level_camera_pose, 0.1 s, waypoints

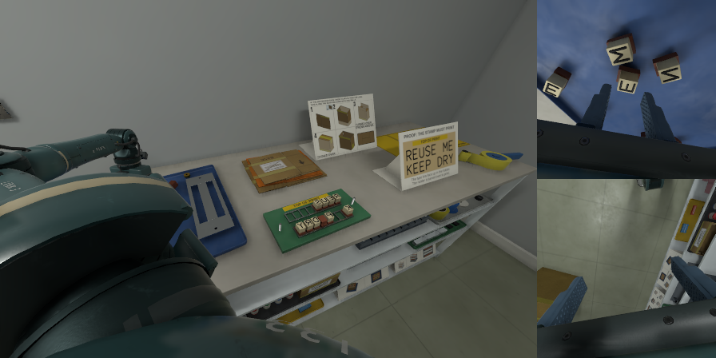R 429 221 -116, 0 100 0, -72 0 70, 110. L -457 445 461, -4 97 -24, 99 0 -15, 40. Base. Head 44 38. Camera 1369, 0 61 79, 100 0 0
R607555221500600500428500570110 L386611365496597476599500485040 B500500500 E500500

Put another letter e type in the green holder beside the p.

L386612365496597475599500484040 E499500
